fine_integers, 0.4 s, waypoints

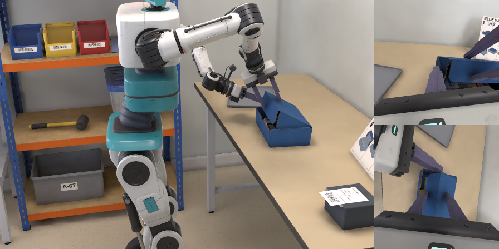R 509 67 126, 41 21 -89, 91 0 42, 57. L 522 160 84, 92 -11 -37, 0 -96 27, 0. Base. Camera 26 -1814 857, 7 92 -40, 100 -9 -2
50907,6680,12603,20079,21094,6654,5743,52233,16044,8436,24223,2135,16065,0,0,0,0

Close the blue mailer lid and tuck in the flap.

49468,6824,10507,19834,20950,6838,7756,52228,16025,7773,24423,2107,15875,0,6,5,2
